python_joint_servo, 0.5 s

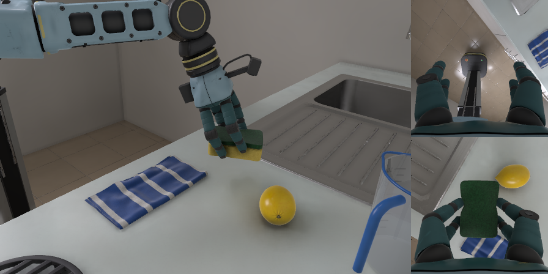R joints 68 65 -66 85 -113 73 -57, 594 -427 95, 40 -10 -91, -22 -98 1, 52, tips 19 -33 131, 19 35 131, -19 34 131, -19 -40 131. L joints 118 -7 -96 55 -62 98 -26, 467 -86 284, 0 0 -100, 0 -100 0, 112, tips 19 66 131, 19 -66 131, -19 -66 131, -19 66 131. Torso joints 739. Camera 490 -929 359, 10 88 -46, 100 -9 4
right.servo_j([1.187, 1.128, -1.151, 1.485, -1.969, 1.265, -1.001])
right.gripper.move(0.052)
right.move_thumb(0.019, -0.033, 0.131)
right.move_index(0.019, 0.035, 0.131)
right.move_middle(-0.019, 0.034, 0.131)
right.move_ring(-0.019, -0.040, 0.131)
left.servo_j([2.057, -0.130, -1.672, 0.967, -1.080, 1.710, -0.461])
left.gripper.move(0.112)
left.move_thumb(0.019, 0.066, 0.131)
left.move_index(0.019, -0.066, 0.131)
left.move_middle(-0.019, -0.066, 0.131)
left.move_ring(-0.019, 0.066, 0.131)
torso.move(0.739)

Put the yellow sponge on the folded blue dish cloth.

right.servo_j([1.068, 1.416, -1.123, 1.688, -1.675, 1.107, -1.512])
right.gripper.move(0.048)
right.move_thumb(0.019, -0.031, 0.131)
right.move_index(0.019, 0.033, 0.131)
right.move_middle(-0.019, 0.032, 0.131)
right.move_ring(-0.019, -0.038, 0.131)
